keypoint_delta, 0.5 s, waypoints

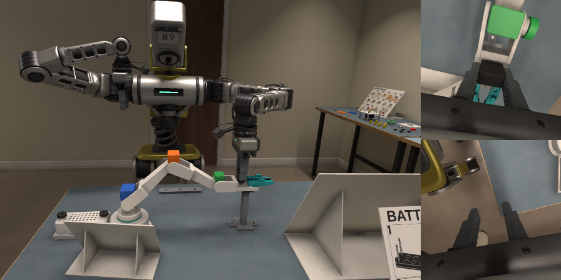R -310 186 1027, 0 100 0, 8 0 -100, 35. L 106 336 785, 0 100 0, -14 0 99, 33. Base. Camera 513, 1 28 96, 100 -4 0

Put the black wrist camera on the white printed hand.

R500500501500500498500500498 L500513500506501468496501533 B500500500
